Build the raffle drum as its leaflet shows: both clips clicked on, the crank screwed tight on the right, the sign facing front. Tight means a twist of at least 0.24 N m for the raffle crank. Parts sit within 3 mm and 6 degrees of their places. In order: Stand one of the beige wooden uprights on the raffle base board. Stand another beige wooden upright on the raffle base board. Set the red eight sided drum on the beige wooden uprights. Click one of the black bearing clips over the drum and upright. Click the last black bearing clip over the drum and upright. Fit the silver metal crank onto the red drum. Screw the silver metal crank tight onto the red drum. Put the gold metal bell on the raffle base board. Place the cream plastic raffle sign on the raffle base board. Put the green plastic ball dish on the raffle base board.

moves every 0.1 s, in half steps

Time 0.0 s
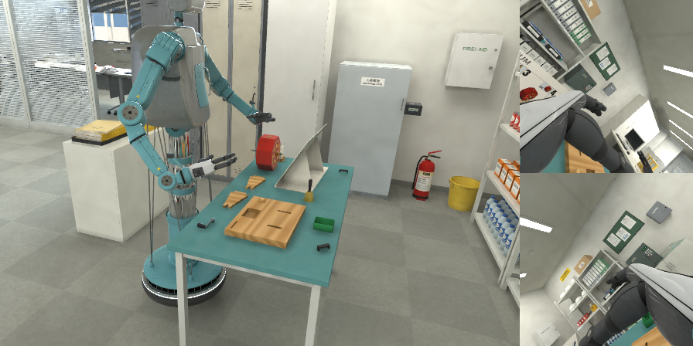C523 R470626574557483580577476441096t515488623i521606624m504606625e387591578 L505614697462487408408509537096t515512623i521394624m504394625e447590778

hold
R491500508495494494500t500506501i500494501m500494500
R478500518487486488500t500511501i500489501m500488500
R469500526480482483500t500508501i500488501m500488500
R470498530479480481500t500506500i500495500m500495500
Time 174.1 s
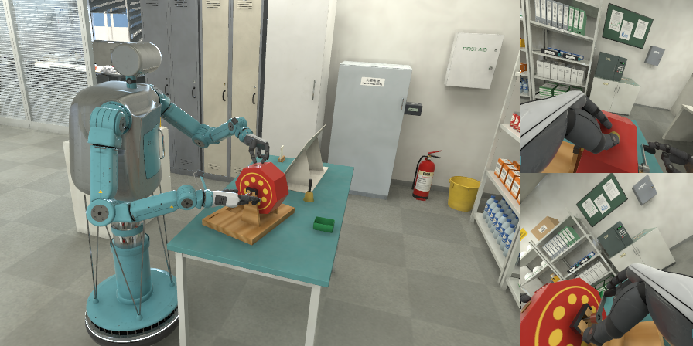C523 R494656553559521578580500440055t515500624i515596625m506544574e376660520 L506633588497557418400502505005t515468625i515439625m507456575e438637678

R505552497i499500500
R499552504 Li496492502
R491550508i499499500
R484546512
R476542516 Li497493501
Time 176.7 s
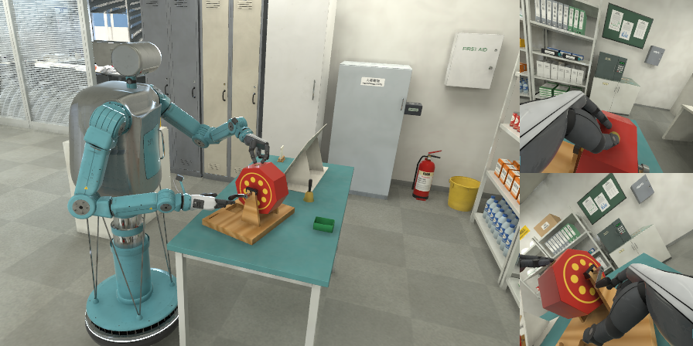C523 R472666568559521578580500439054t515500624i515595626m506544574e353661536 L506633588497557418400502505005t515468625i515438625m507456575e438637678

R493456508
R499454502
R505456497e508504500
R513456493e519504487
R518458489e528504477
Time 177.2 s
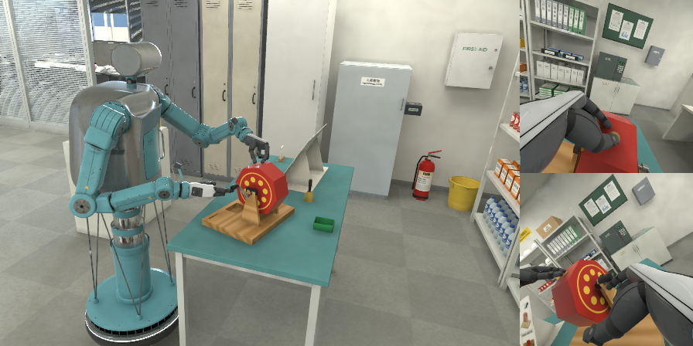C523 R471654569559521578580500440054t515500624i515593625m506544574e354661538 L506633588497557418400502505005t515468625i515438625m507456575e438637678

R526462485i501500500e535504469 Li496492502
R531468482i501501500e540506471
R534474477 Li497493502
R537480476i501502500
R532490478i500502500
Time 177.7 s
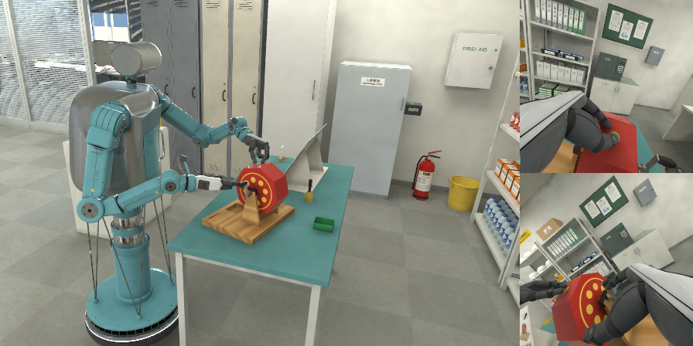C523 R479646564559521578580500440053t515500624i516593626m506544574e364663531 L506633588497556417400502505005t515468625i515438626m507456575e438637678

R524496484i500502500
R515500492 Li497493501
Ri500502499
hold
hold
Ri499502500 Li497493501
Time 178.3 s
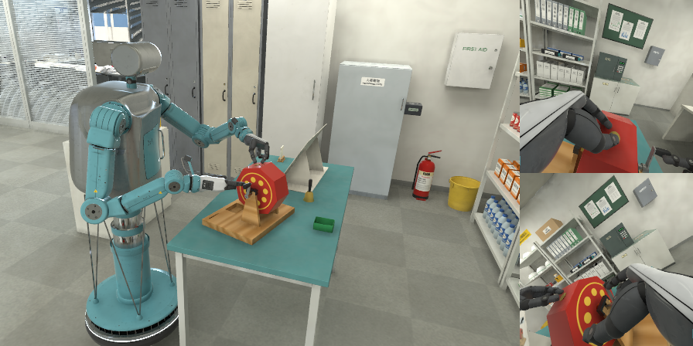C523 R482645562559521578580500440054t515500624i516594625m506544574e367663529 L506633588497556418400502505005t515468625i515438626m507456575e438637678

Ri499502500
Ri499502500
R506504495
R510506495
R513506493
R513506493
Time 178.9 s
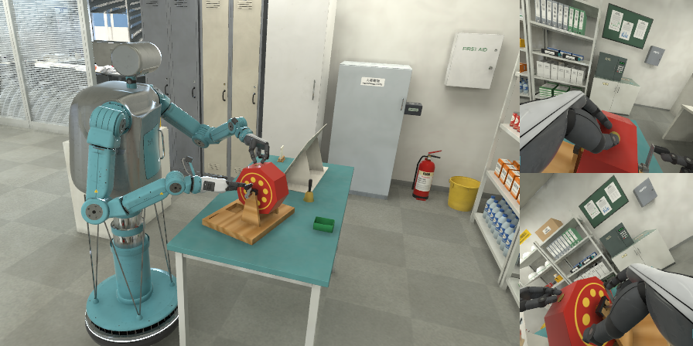C523 R483646561559521578580500440054t515500624i515595625m506544574e368663528 L506633588497556418400502505005t515468625i515439626m507456575e438637678

R513504493 Li497493500
R513502493
R513502493
R513504493i500501500
R513504493
